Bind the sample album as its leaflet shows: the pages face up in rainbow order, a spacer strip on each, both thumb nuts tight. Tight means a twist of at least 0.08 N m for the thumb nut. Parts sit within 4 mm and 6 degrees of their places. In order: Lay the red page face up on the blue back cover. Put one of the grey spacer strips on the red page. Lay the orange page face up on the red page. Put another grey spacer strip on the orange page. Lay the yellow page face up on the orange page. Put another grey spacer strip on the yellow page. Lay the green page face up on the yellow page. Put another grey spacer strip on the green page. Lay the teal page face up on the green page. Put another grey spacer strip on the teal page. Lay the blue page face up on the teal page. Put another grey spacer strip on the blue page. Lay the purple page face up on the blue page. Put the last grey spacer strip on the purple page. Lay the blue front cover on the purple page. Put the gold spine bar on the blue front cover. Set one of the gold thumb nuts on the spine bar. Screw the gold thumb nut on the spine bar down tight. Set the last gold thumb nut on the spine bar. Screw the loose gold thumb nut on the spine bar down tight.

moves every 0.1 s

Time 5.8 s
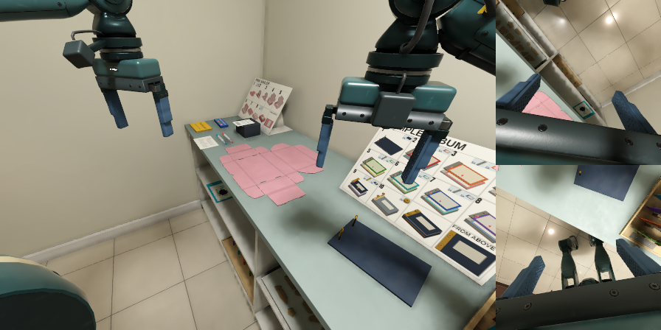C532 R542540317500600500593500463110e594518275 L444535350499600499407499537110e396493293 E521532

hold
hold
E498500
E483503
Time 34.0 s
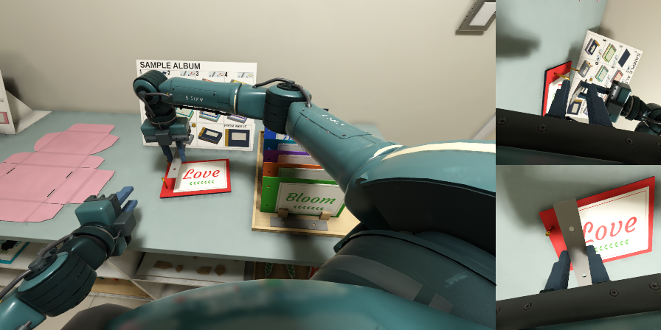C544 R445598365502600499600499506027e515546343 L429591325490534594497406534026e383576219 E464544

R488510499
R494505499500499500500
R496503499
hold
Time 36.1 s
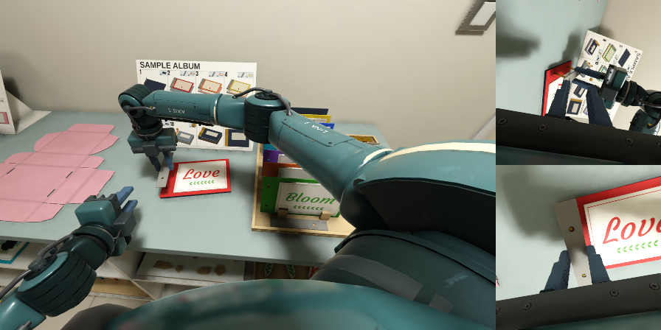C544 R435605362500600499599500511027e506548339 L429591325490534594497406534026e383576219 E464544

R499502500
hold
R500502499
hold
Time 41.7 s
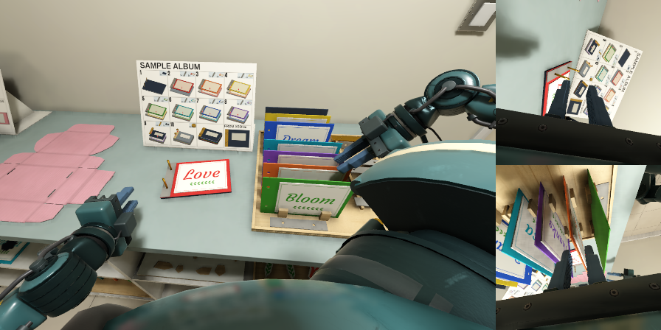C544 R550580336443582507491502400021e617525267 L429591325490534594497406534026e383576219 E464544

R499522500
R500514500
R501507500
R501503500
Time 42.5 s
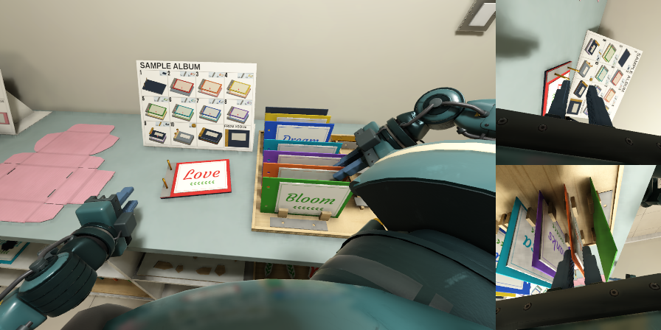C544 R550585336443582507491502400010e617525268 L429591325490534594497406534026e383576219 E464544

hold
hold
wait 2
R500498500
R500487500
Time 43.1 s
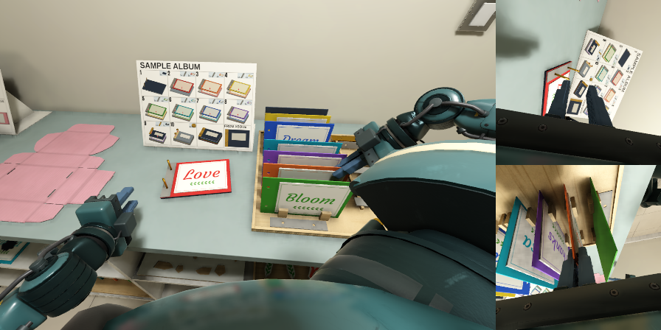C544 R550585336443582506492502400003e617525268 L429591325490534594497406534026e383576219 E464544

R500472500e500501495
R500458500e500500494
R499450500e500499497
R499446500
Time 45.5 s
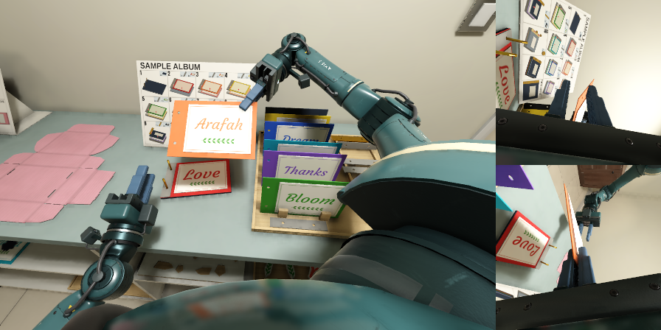C544 R492559366438542433497414449003e565552342 L440579334502476597498403476026e399595217 E464544

R475506514487500501500 L509490505512502500500
R483504509492500501500 L506493503509502500500
R490502505495500501500 L504496502506501501500
R496501503
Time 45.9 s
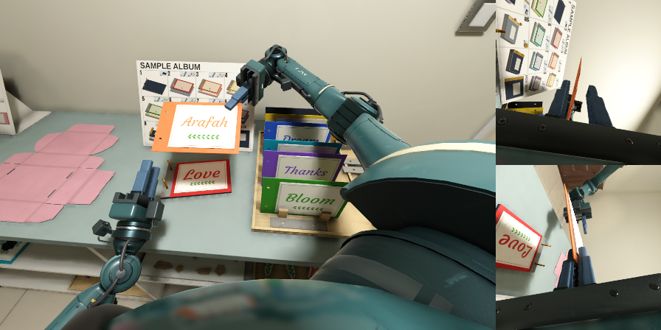C544 R485560370438531428498408462003e553553345 L443576336504463593497407463026e403597220 E464544

R498500502499500500500 L501498501501500500500
hold
hold
hold
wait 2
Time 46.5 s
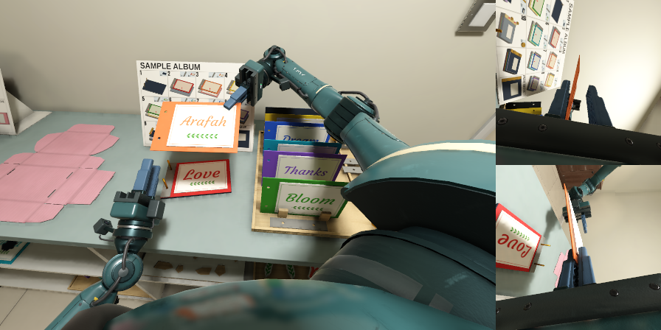C544 R484560370438531427498407462003e552553345 L443576336504462592497407462026e403597220 E464544

R501500500
hold
hold
hold
L501496509501500500494
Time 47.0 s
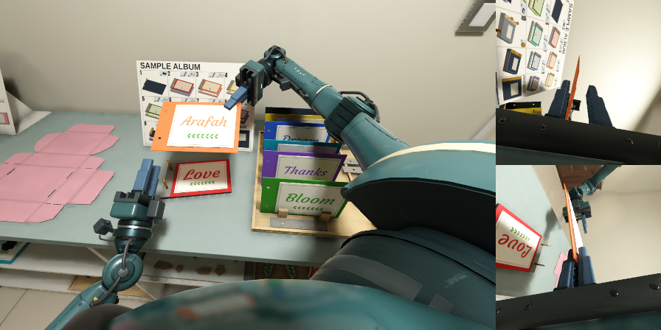C544 R484561370438531427498407462003e552553345 L443576336504462592497407462026e403597220 E464544

L502492519501500500488
L503490524
L503492522500500499500
L502494516
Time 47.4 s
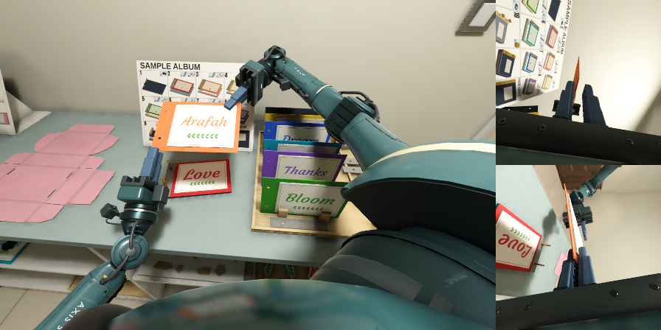C544 R484561370438531427498407462003e552553345 L444572345504461592497408461014e406596228 E464544

R500500500 L501497509
L500499504
L500500502501500500503
L500500501
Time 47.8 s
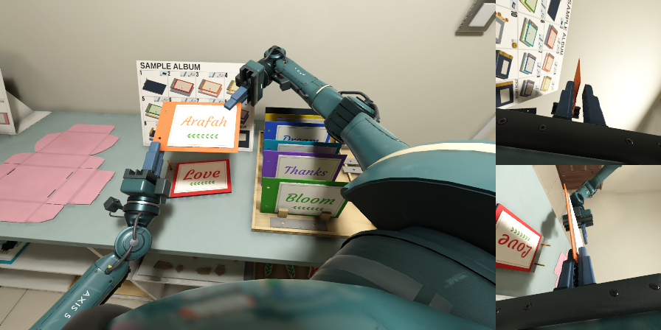C544 R484561370438531427498407462003e552553345 L444572348504461592497408461017e407596231 E464544

L500500501500500500495
hold
L500500500500500500483
hold
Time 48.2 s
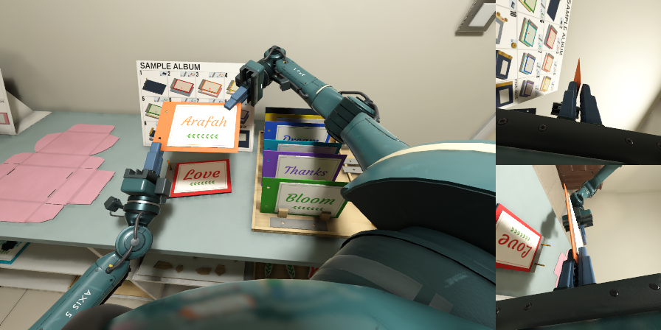C544 R484561370438531427498407463003e552553345 L444572348504460592497408461003e407596231 E464544

hold
hold
R500500500500500500515
hold
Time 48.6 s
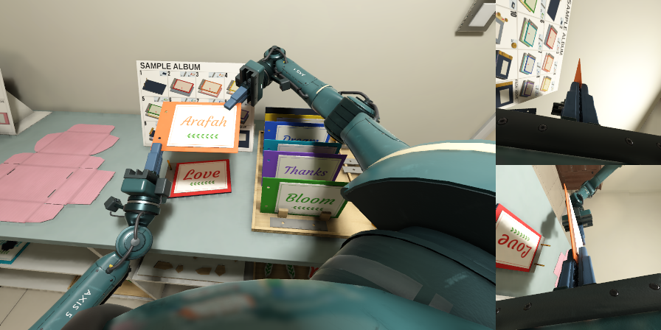C544 R484561370438531427498407463008e552553345 L444572348504461592497408461001e407596231 E464544

hold
hold
R507499501500500500506
R519498504
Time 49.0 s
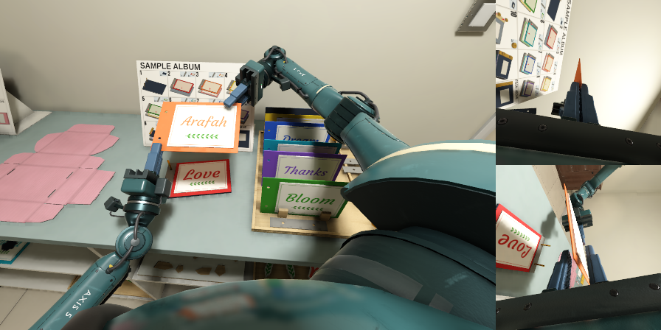C544 R485560370439531427498407463024e552553345 L444572348504461592497408461001e407596231 E464544

R532499508502501499506
R540502511506501498500
R541505512511502497500e526488497 L499503500498499500500
R538508512515502496500e528487495 L497510500493498501500
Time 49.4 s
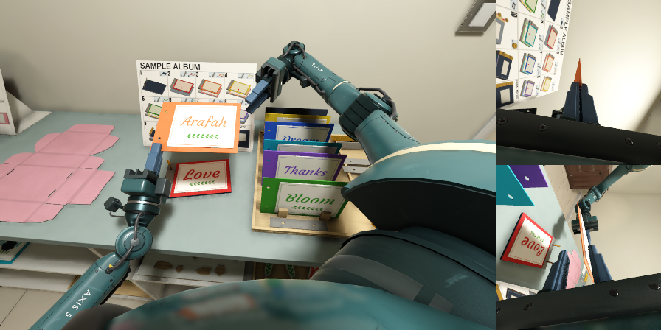C544 R500561374438538431495411455030e561550344 L444572348503462592497408462001e407596231 E464544

R535510511517502495500 L495517499489496502500
R534512510517502494500 L493521499486494503500
R536512509517501493500 L493524499484493504500
R538510509517500493500 L493525498483493504500
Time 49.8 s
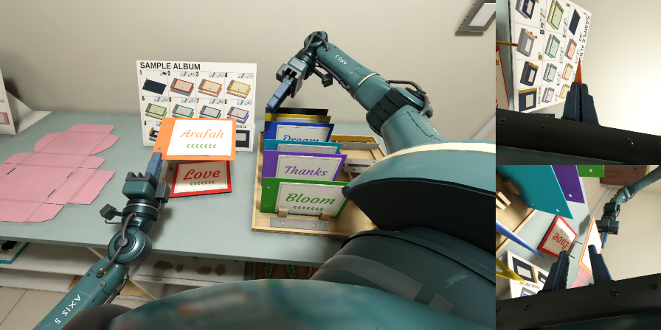C544 R515566379441558445487425435030e572546340 L442580348497480598504402480001e406596228 E464544

R540508508517499493500 L492526497482493504500
R542508508517499492500 L492527496482494504500
R544508507516498491500 L493528496485495503500
R545506505515497491500 L495528497490496502500
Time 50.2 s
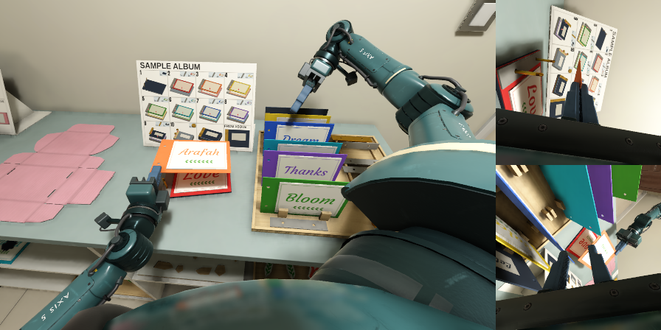C544 R533570382449576460481445419030e583543335 L438591346489504599510401505001e402593230 E464544

R546504503515496490500 L497525499495498501500e502501500
R547503500515496489500 L500518500498499500500
R547503498514496488500 L499510500
R548503498513495488500 L501505500
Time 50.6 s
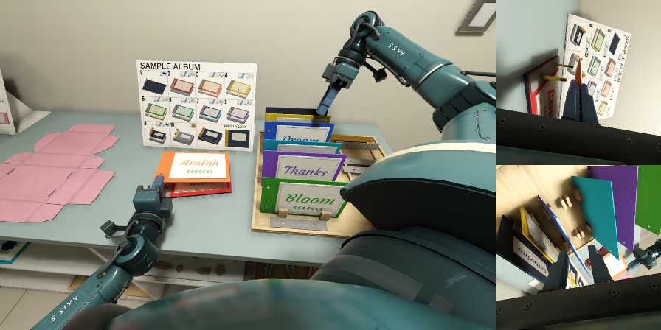C544 R553571383464590476479467408030e594538327 L438600346487509599511401510001e403594229 E464544

R549502497512494488500 L500503500
R549501496511493488500
R549501494511493487500
R549502492510493486500
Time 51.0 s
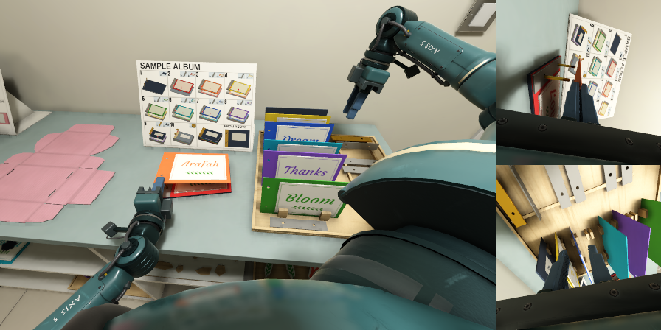C544 R573572381483598490484487402030e603533316 L438601346487509599511401510001e403594229 E464544

R547511491508493487504
R542524492507494489500
R534537495505496493500
R524545497e505496490
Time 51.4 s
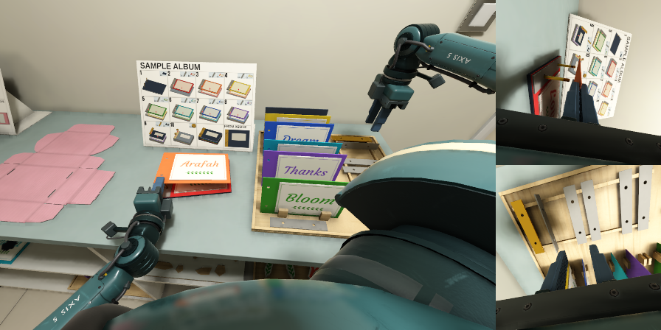C544 R591581378499600499491499400034e609526306 L438600346487509599511401510001e403594229 E464544

R515545499501500499500e502503497
R509539500
R504529500
R502518499
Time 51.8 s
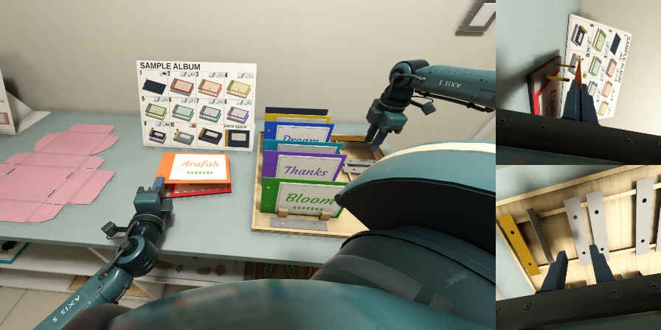C544 R596598378500600500491500400034e609527306 L438600346487509599511401510001e403594229 E464544

R501509499
R501505499
hold
hold
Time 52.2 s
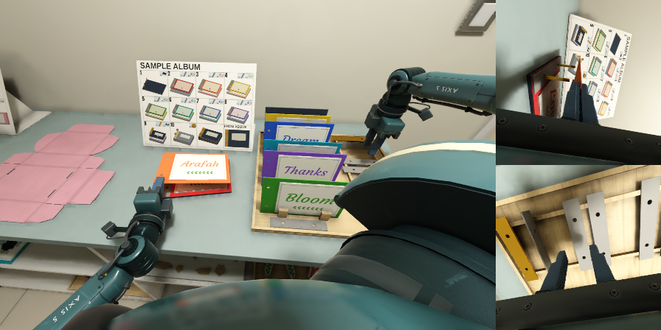C544 R596600377500600500491500400034e609527306 L438600346487509599511401510001e403594229 E464544

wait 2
L501501501
L502503501
L501504500
L500503499
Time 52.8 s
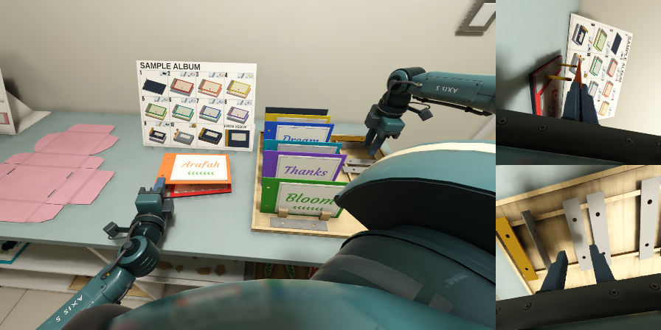C544 R596600377500600500491500400034e609527306 L438601346487509599511401510001e404594229 E464544

L499502500
L500502500
L501502500501500499500
hold
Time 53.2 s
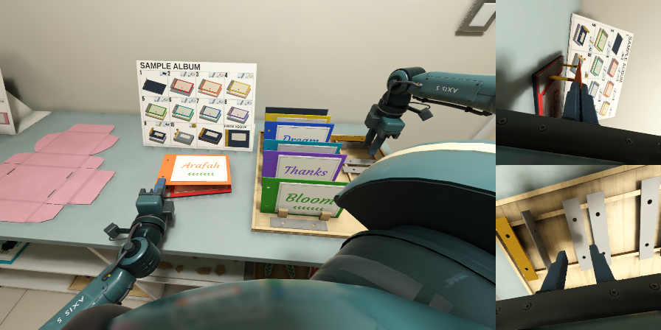C544 R596600377500600500491500400034e609527306 L438602346487509599511401510001e404595229 E464544

L501501500
L501502501
L500503500
R500502500500500500504 L500503500
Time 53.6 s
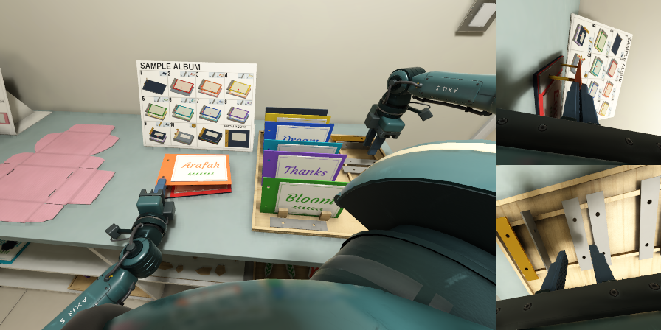C544 R596600377500600500491500400034e609528306 L438603346486508599510401509001e405596229 E464544

R500513500 L500504499
R500524501 L500502499
R500528502 L501502499
R499526502 L501501500
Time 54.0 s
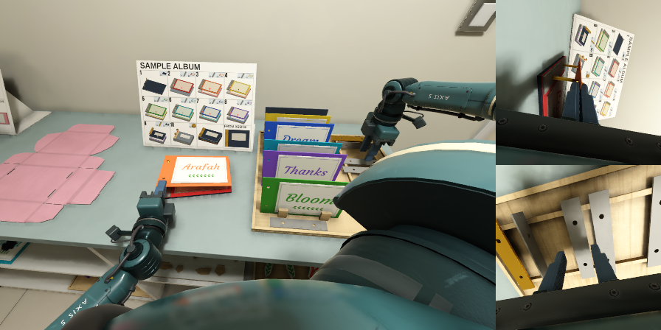C544 R596608378500600500491500400038e608529308 L438604346486508599510401510001e405596228 E464544

R499519500 L501502501
R500511500
R500505500 L500503500
R500503500
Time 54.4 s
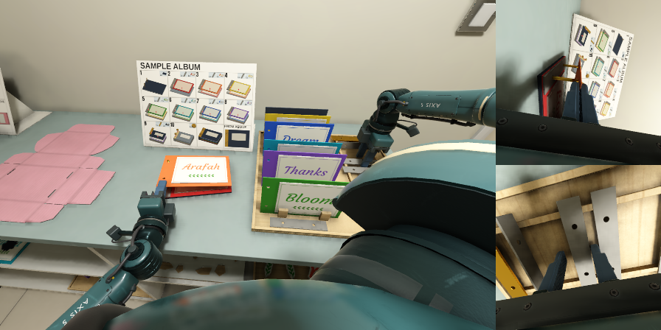C544 R596614378500600500491500400038e607530310 L438604346486508599510401509001e405596228 E464544

hold
hold
R500500500500500500481 L501503500
hold
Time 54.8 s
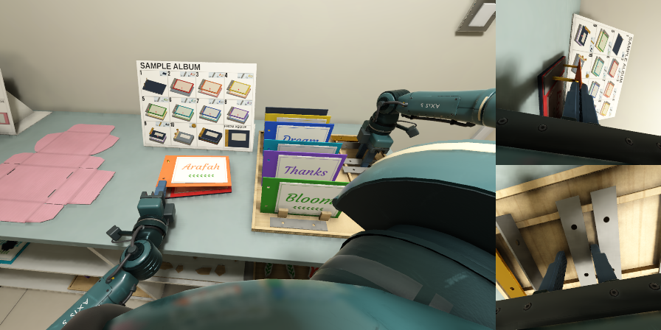C544 R596614378500600500491500400034e607530310 L438604346486507599510401509001e406596228 E464544

hold
hold
R500498500
R500487499
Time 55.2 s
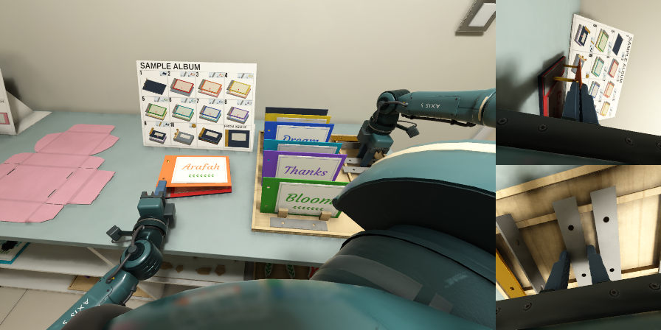C544 R596614378500600500491500400027e607530310 L438604346486507599510401509001e406596228 E464544

R500475499500500500490
R500470500
R500473500
R500484500
